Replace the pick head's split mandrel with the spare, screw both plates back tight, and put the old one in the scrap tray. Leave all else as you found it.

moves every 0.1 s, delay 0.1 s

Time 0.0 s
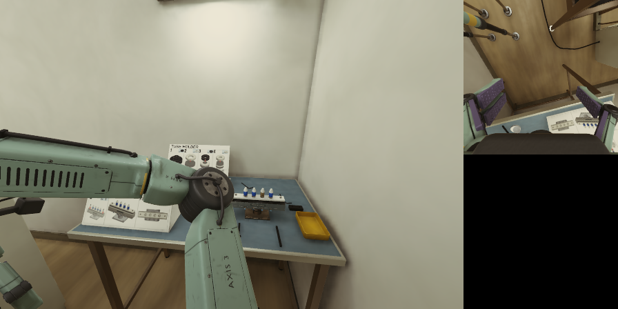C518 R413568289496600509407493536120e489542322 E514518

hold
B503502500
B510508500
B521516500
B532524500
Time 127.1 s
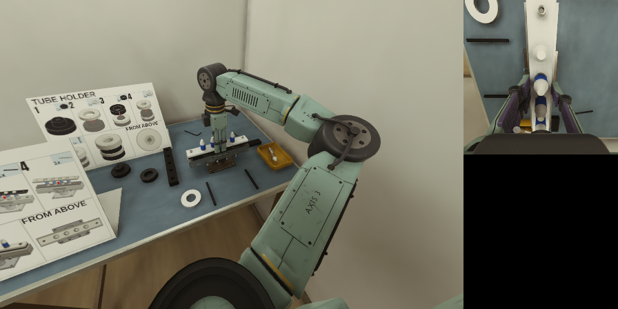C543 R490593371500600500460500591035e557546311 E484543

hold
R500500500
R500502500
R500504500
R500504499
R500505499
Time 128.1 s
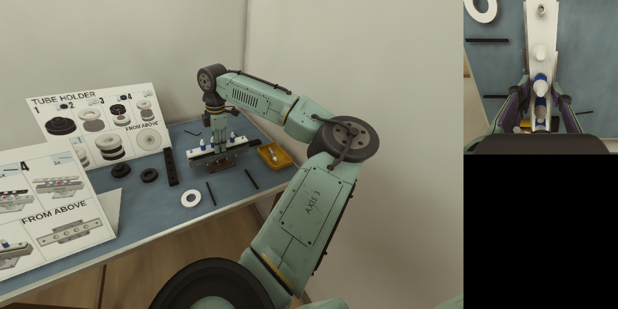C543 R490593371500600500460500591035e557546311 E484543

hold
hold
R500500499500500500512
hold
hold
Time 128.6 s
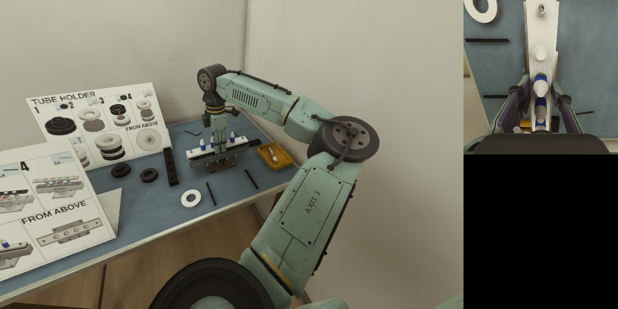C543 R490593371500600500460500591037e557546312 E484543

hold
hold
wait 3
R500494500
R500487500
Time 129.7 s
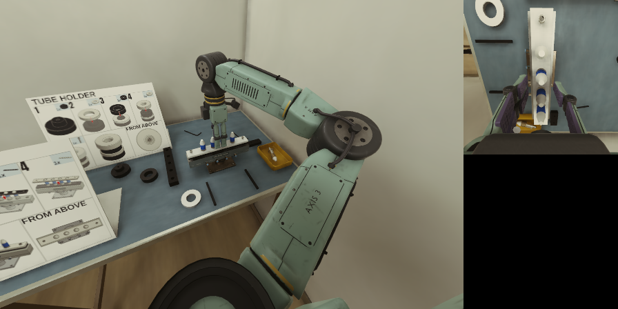C543 R490584371500600500459500591048e555542311 E484543

R487479495500472500500e491497506
R481489492500459500500e490504510
R476495490500450500500e489508513
R475498489500448500500e488511515
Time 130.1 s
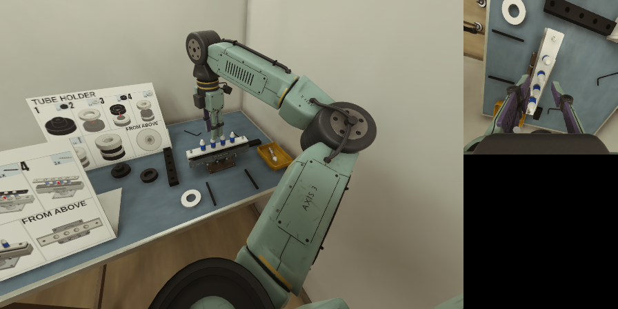C543 R485574369500600500427500569036e551540313 E484543

R474499489500446500500e488512515
R473501488500445500500e487501510
R473503488500446500500e487499508
R476505489500449500500e488506510
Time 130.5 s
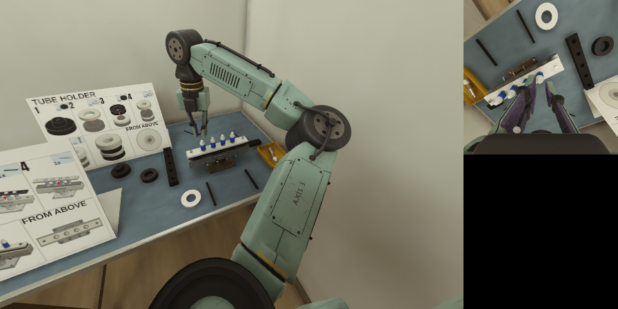C543 R474574364500600500400500499018e546543318 E484543

R481513492500453500500e491516512
R487520495500461500500e497512507
R493524497500470500500e503506501
R498524499500479500500e506506499
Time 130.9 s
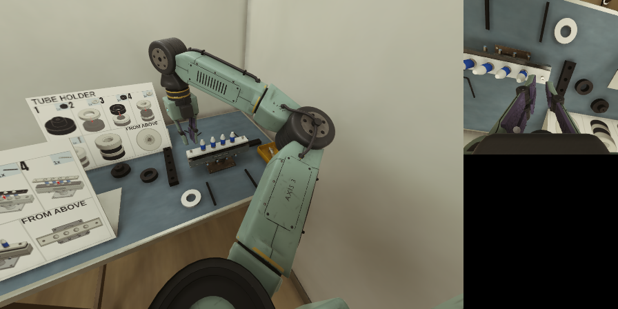C543 R466579360500600500423500436018e543547322 E484543

R500520500500488501500
R500515500500494501500
R501508500
R501505500
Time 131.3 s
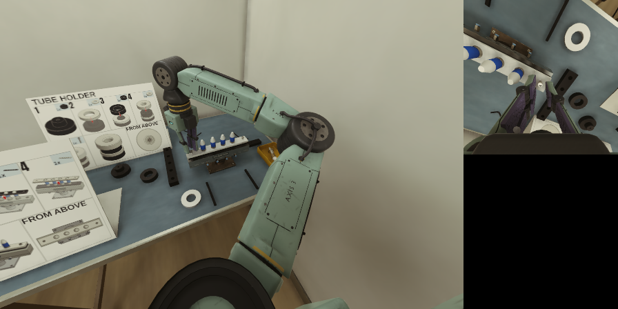C543 R465587360500600500438500421017e544550323 E484543

hold
R500501500
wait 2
R500500500500500500482
hold
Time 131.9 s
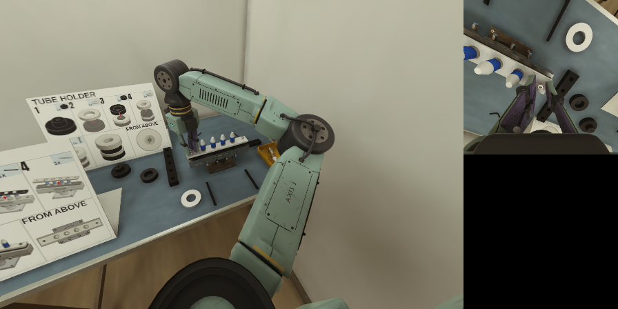C543 R466589360500600500438500421018e545551323 E484543

hold
hold
hold
hold
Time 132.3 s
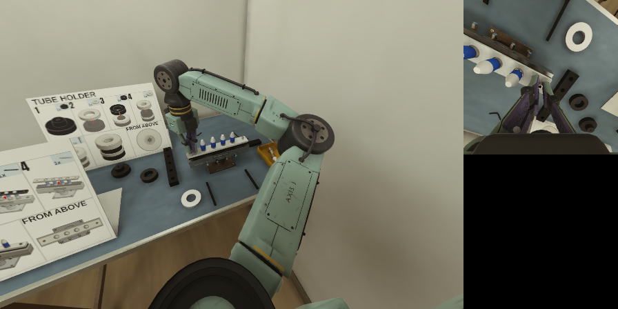C543 R465589360499600500438500421006e545551323 E484543

hold
hold
R500500500500514499500
R500500501500537499500e499487496
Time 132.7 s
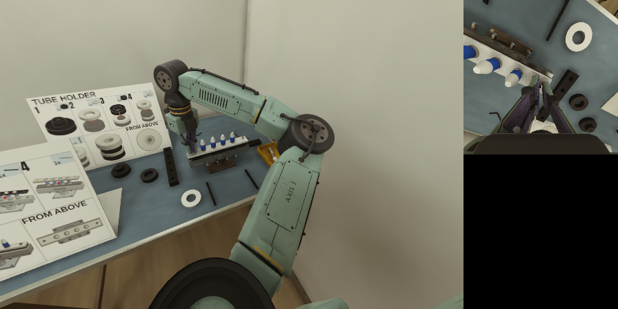C543 R465589360499600500438500421004e545551323 E484543

R499500501500555500500e500481493
R499500501500561500500e500480492
R500500501500562500500e499480492
R500500501500560500500
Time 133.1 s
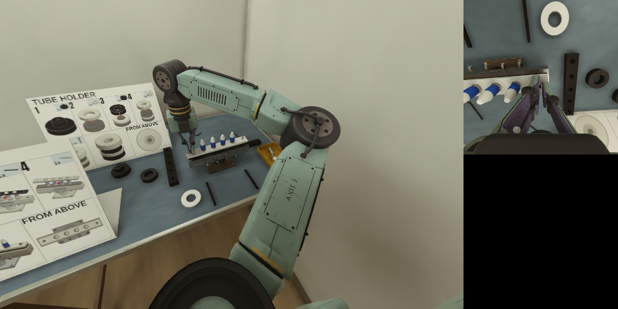C543 R465589360500600500402500478004e544545321 E484543

R500500501500562500500e500493497
R500500501500562500500
R501500501500561500500e501501500
R501500501500563500500
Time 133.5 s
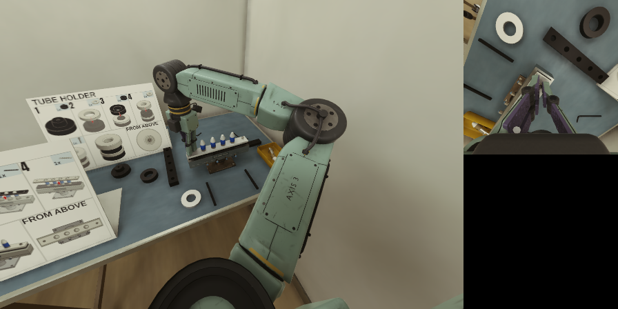C543 R465589360500600500420500561004e544540319 E484543

R501500501500561500500e501503500
R501500500501561500500
R501500500501561500500e502503500
R501500500500563500500
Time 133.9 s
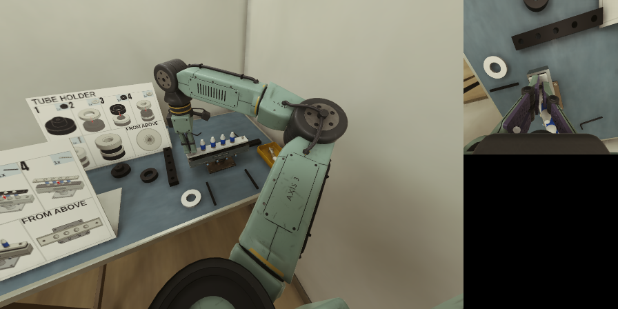C543 R465588361500600500497500600004e544540318 E484543

R501500500500563500500e501503501
R501500499500562500500
R501500499500562500500e501502500
R500500499500561500500
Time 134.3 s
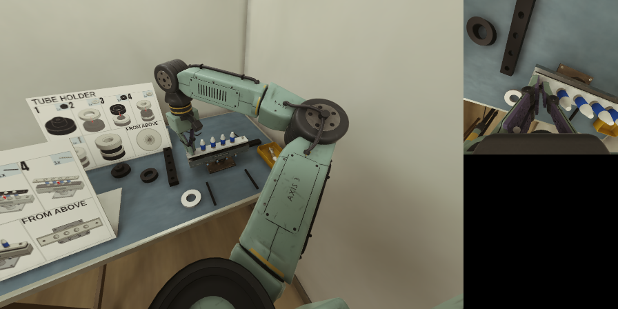C543 R466589360500600500577500564004e545540318 E484543

R500500499500562500500e501502501
R500500499500561500500
R500500499500562500500e500502501
R500500499500561500500e500503501
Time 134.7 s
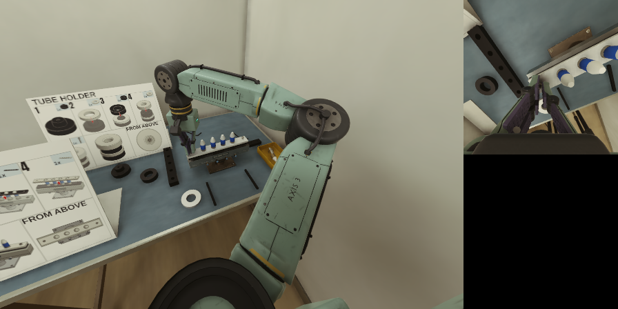C543 R466589360500600500598500480004e545540318 E484543

R499500499500562500500e500504502
R499500499500561500500
R499500500500561500500e499499500
R499500500500562500500
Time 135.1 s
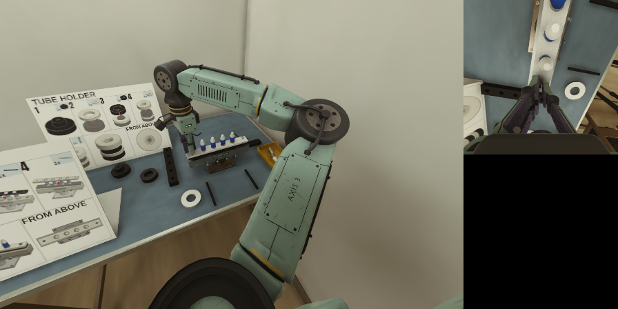C543 R466589360500600500547500412004e545540318 E484543

R499500500500548500500
R500500500500524500500
R500500500500507500500
hold
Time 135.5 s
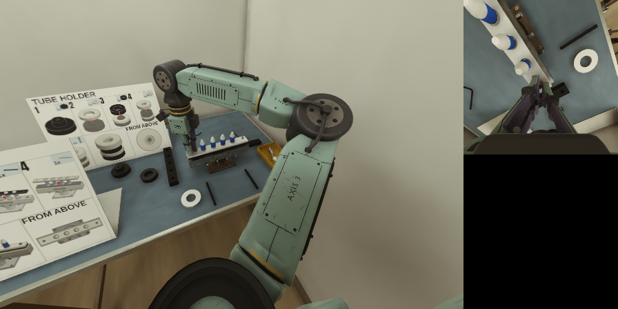C543 R465589360500600500483500401004e544538317 E484543

hold
R500500500500495500510
R500500500500487500509
R500500500500469500500
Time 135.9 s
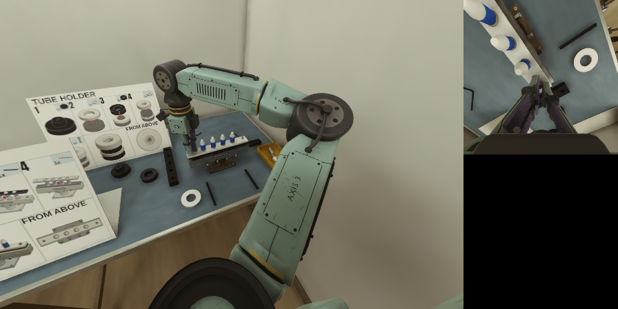C543 R465589360500600500485500401004e544538317 E484543

R501501500500451500500e502517507
R501501500500441500500
R501500500500439500500e500519508
R500500501500439500500
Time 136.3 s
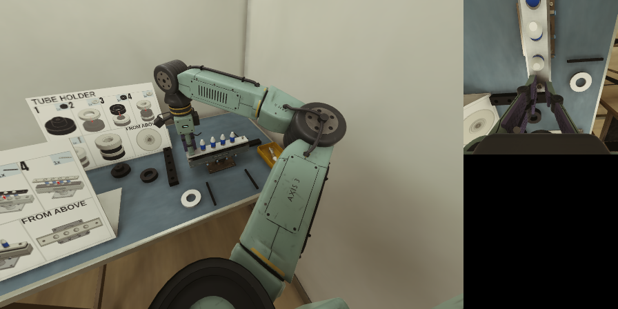C543 R466589360500600500544500410015e545544320 E484543

R500500501500439500500e498512506
R500500501500438500500e499501501
R501500501500438499500e499500501
R501500501500440499500e500497499
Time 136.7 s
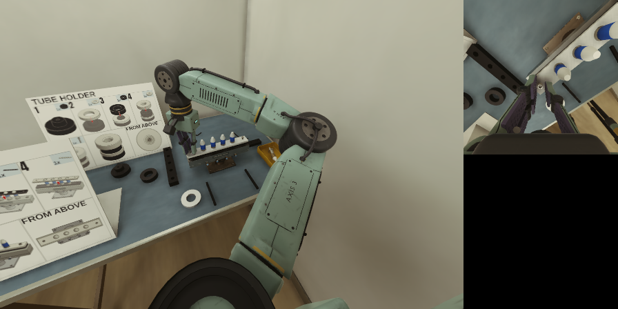C543 R466589360500600500597500478015e545549322 E484543

R499500501500440500500e500500500
R499500501500439500500e500497499
R499500501500438500500e500500500
R500500501500439500500e499504502
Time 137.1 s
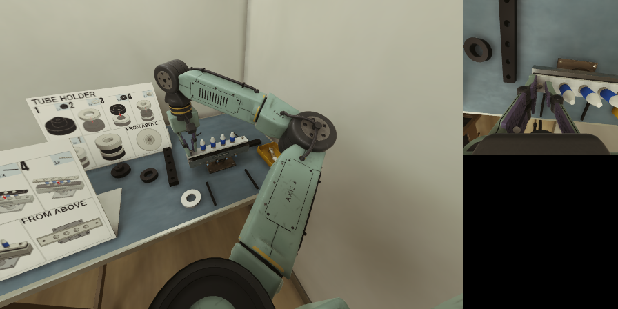C543 R466589360500600500580500560015e545549322 E484543

R499500500500439500500e500500500
R499500500500439500500e499501501
R499500500500439500500e500497499
R499500500500439500500e500500500
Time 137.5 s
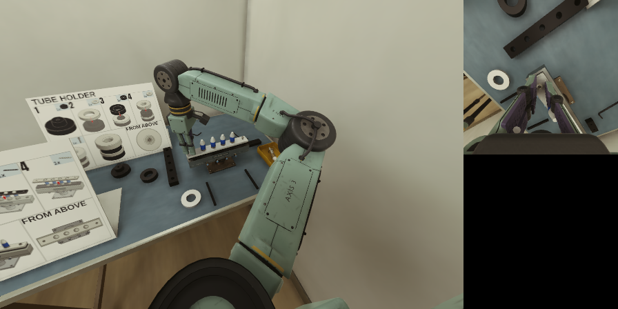C543 R465589361500600500505500600015e544549322 E484543

R500500500500440500500e500497499
R499500499500438500500e500500500
R500500499500438500500e499504502
R499500499500438500500e500500500
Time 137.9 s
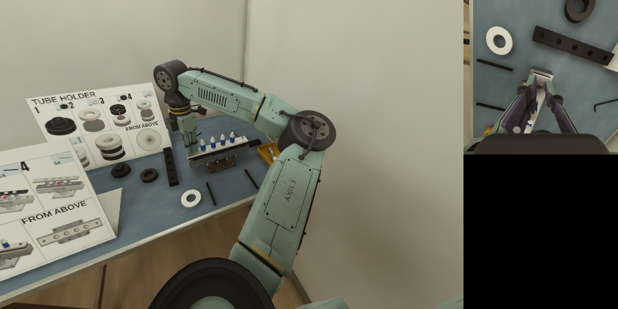C543 R465589360500600500426500568015e544549322 E484543

R500500499500440500500e500501500
R500500499500440500500e501497498
R500500499500443500500e501498499
R500500500500462500500
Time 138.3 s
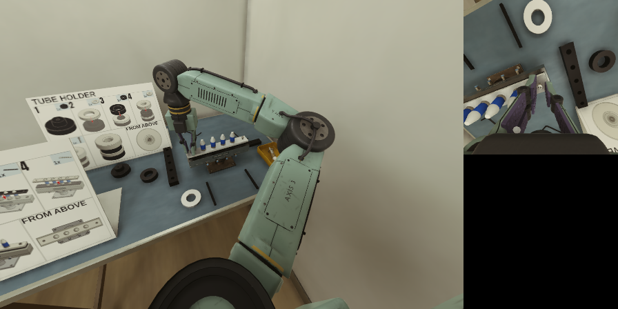C543 R465589360500600500401500487015e544549322 E484543

hold
R500500500500498500500
hold
R500499500500501500485
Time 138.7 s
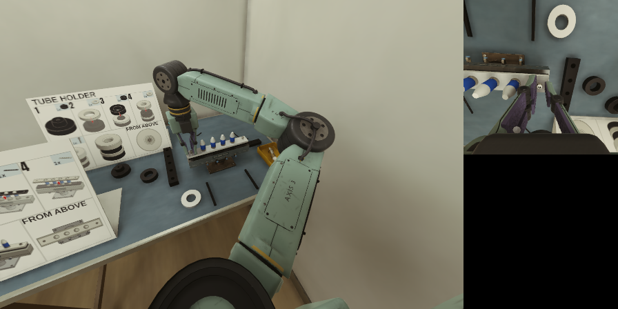C543 R465589360500600500411500455015e544550322 E484543

R500500500500505500500
R501500500500512500500
R501499500500531500500e501489495
R500499500500549500500e501482492
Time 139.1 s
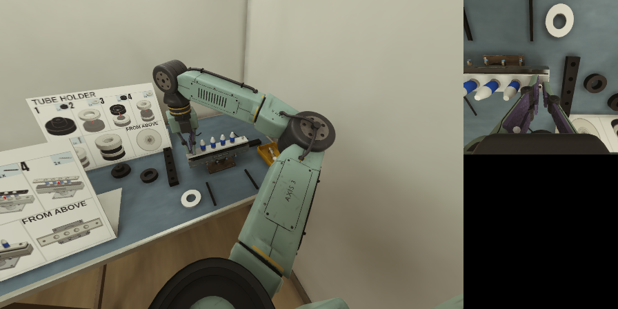C543 R465589360500600500408500462006e544549322 E484543

R500499501500558500500
R500499501500561500500e500480491
R500499501500561500500e500489495
R501499501500560500500
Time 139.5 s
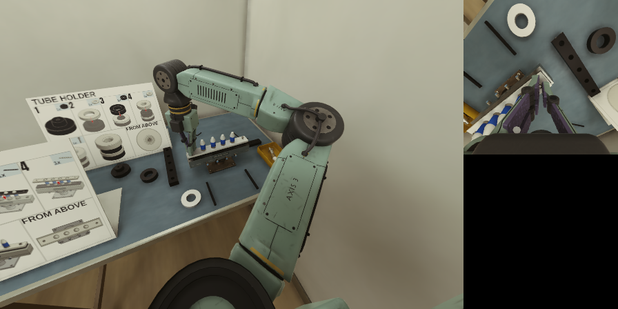C543 R465589360500600500407500538004e544542319 E484543

R501499500500560500500e501501500
R501499500500560500500
R501499500500561500500e500502501
R501500500500562500500
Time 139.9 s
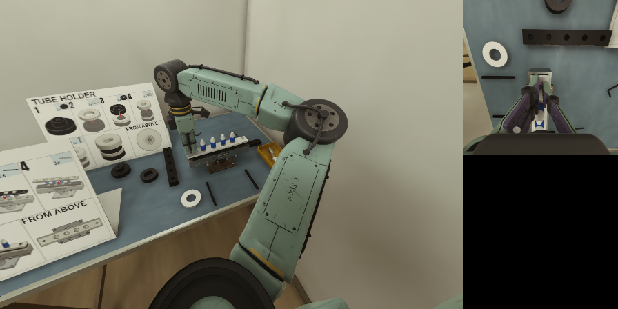C543 R465589360500600500469500595004e545541318 E484543

R501500500500561500500e500502501
R501500499500561500500
R501500499500561500500e501503501
R501500499500562500500
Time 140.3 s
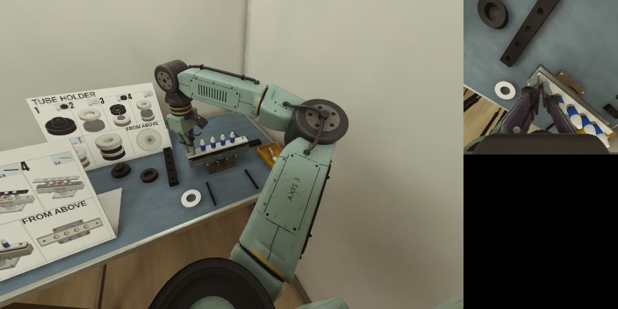C543 R466589360500600500554500584004e545540318 E484543

R501500499500561500500e500503501
R501500499500561500500
R500500499500560500500e500502501
R500500499500561500500
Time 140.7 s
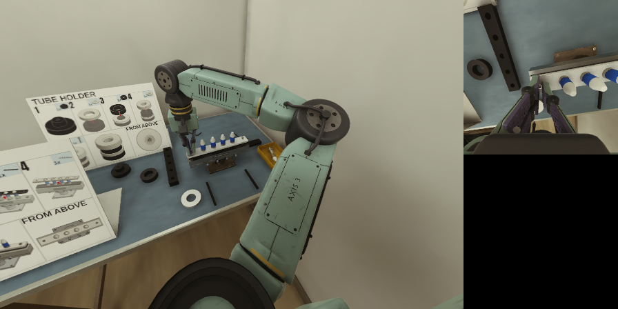C543 R466589360500600500599500511004e545540318 E484543

R500500499500561500500e501503501
R500500499500562500500
R500500499500561500500e499503502
R500500499500561500500
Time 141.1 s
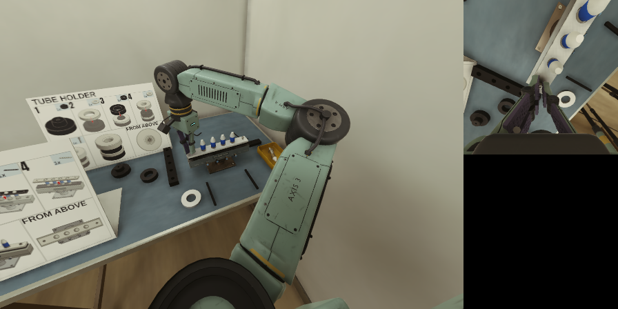C543 R466589360500600500573500431004e545540318 E484543

R499500499500560500500
R499500499500558500500
R500500500500536500500
hold
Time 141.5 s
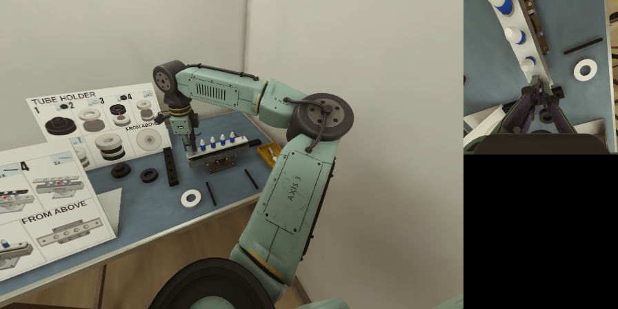C543 R465589360500600500495500400004e544537317 E484543

R500500500500502500500
hold
hold
R500500500500495500510
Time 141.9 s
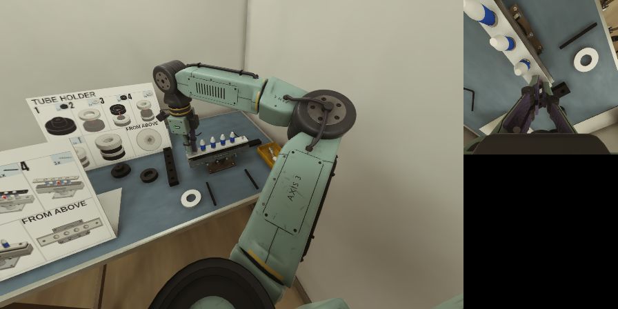C543 R465589360500600500482500402004e544536316 E484543

R500500500500488500509
R501500500500469500500
R501500500500451500500e503517507
R501500500499441500500
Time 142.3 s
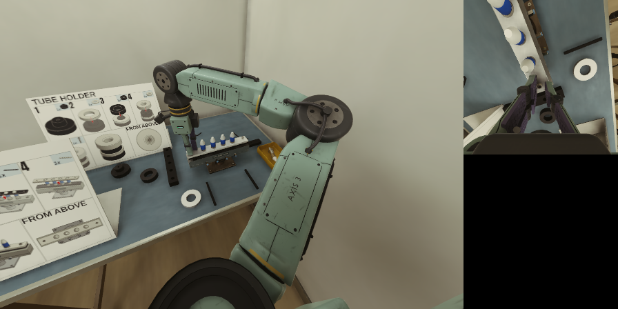C543 R466589360500600500514500401015e545539317 E484543

R500500500500440500500e501519508
R501500501500439500500
R501500501500438500500e499518508
R500500501500439500500e499509504
